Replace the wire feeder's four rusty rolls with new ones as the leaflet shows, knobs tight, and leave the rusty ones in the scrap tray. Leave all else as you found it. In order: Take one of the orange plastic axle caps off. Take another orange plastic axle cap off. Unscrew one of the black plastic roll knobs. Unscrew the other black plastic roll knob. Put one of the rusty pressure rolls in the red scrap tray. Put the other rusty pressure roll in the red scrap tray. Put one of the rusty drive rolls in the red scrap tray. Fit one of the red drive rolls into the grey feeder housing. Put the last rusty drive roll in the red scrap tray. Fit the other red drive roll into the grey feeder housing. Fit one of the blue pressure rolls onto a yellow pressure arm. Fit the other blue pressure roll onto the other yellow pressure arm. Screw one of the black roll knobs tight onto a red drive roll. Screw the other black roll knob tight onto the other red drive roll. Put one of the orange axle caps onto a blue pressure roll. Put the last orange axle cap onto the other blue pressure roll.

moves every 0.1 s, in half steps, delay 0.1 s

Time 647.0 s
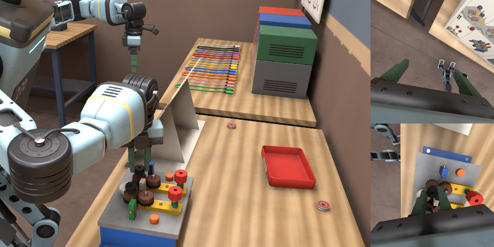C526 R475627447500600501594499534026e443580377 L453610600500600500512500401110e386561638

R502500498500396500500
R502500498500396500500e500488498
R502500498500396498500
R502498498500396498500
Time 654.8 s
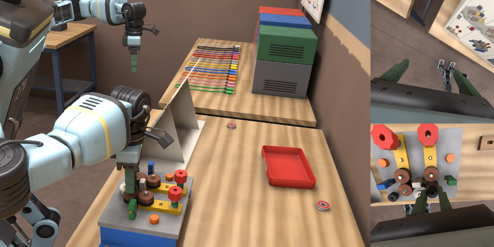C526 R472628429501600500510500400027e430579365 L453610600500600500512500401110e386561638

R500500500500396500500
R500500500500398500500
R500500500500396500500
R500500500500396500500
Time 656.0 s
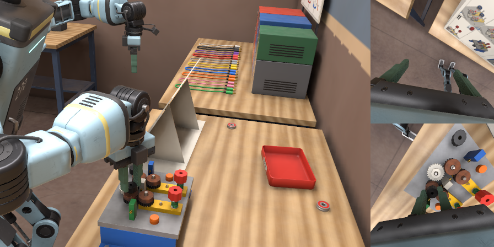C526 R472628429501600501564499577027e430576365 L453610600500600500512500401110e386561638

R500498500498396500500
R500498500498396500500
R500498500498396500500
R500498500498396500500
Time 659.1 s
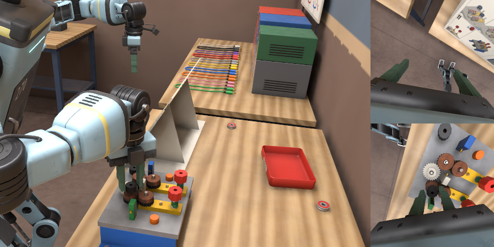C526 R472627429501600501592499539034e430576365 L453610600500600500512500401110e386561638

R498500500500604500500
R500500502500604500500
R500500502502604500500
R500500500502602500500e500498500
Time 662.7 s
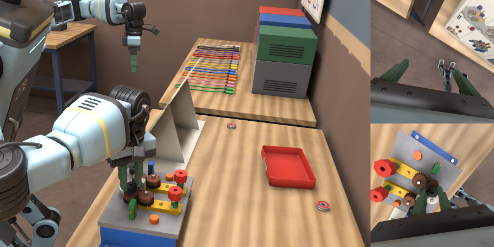C526 R472627429501600501422501437026e429580365 L453610600500600500512500401110e386561638

R500500498498396500500
R500500498498396500500
R500500498498396500500
R500500498498396500500
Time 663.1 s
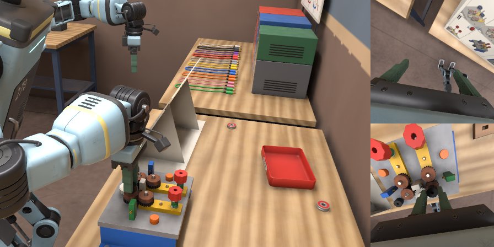C526 R472627429501600501489501401026e429578365 L453610600500600500512500401110e386561638

R500500498498396500500e502490500
R500500498498396500500
R500500498498396500500
R502500498500396500500
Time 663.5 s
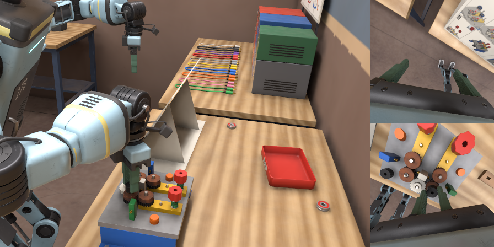C526 R472627429500600501562501422026e429577365 L453610600500600500512500401110e386561638

R502500498500396500500
R502500498500396498500
R502500498500396498500
R502500498500396498500e502490500
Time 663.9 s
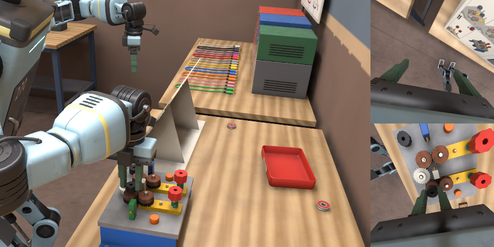C526 R472627429500600501599500489026e429577365 L453610600500600500512500401110e386561638

R502500498500396498500
R502500498500398498500
R502500498500396498500
R502500498500396498500
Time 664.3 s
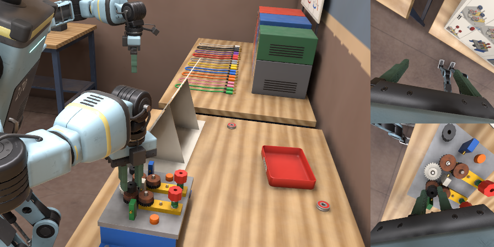C526 R472627429500600501578500562026e430576365 L453610600500600500512500401110e386561638

R502500500500396500500
R502500500500398500500
R502500500502396500500e500490498
R500498500502396500500
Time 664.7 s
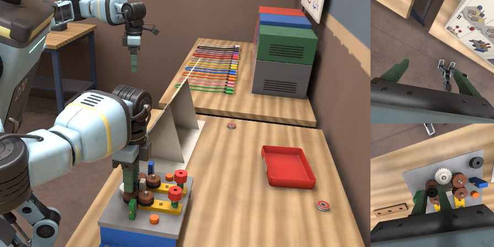C526 R472627429500600500512500599026e430576365 L453610600500600500512500401110e386561638

R500498500502396500500
R500498500502396500500
R500498500500412500500
R500498500500452500500
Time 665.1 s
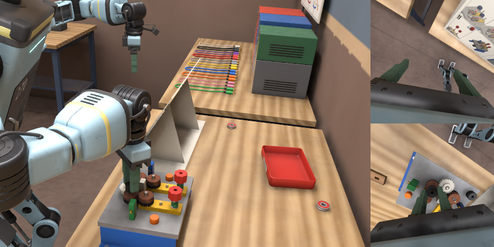C526 R472627429500600500438500578026e430575365 L453610600500600500512500401110e386561638

hold
hold
R500500498500500500510
R500500498500500500508
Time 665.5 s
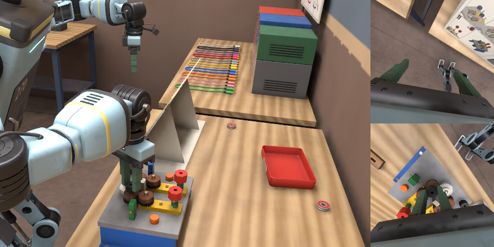C526 R472627430500600500423500563026e430575365 L453610600500600500512500401110e386561638

hold
hold
R500500502500504500500
R500500502500536500500
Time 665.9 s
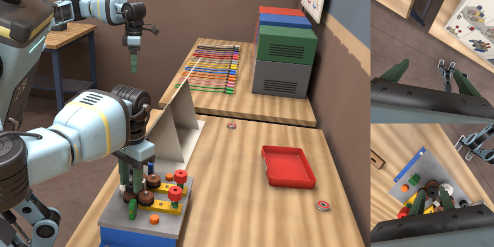C526 R472627429501600500423500563034e430575365 L453610600500600500512500401110e386561638

R500500500500576500500
R500500498500598500500e497496496
R500500500500602500500
R500500500500604500500
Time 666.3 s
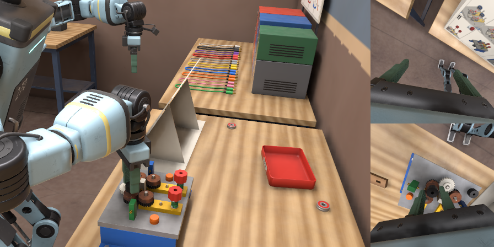C526 R472627429500600500460500592034e430575365 L453610600500600500512500401110e386561638

R500500500500604500500
R500500500500604500500
R500500500500604500500
R500500500500604500500e500498498
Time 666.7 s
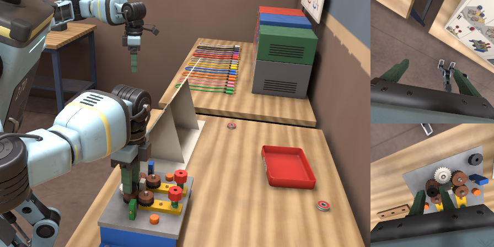C526 R472627429500600501537499593034e430576365 L453610600500600500512500401110e386561638

R500500500500602500500
R500500500500602500500
R500500500500604500500
R500500500500604500500
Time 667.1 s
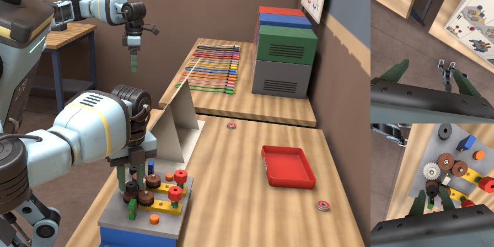C526 R472627429500600501591500540034e430576365 L453610600500600500512500401110e386561638

R500500500500604500500e500498500
R500500500500604500500
R500500500500604500500
R498500500500604500500
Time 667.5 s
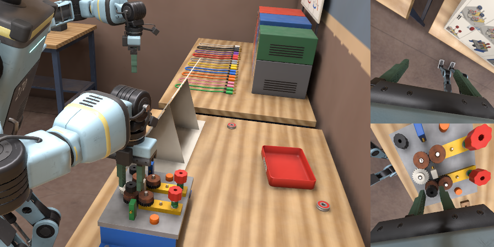C526 R472627429500600501593500464034e430577365 L453610600500600500512500401110e386561638

R500500500500604500500
R500500500500604500500
R500500500500604500500e500498500
R500500500500604500500
